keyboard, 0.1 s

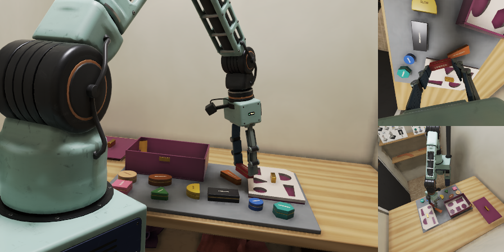R 176 306 873, 18 98 7, -37 0 93, 65. Camera 397, 2 24 97, 100 -7 0

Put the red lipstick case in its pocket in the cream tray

> d11 w20 e5 x10
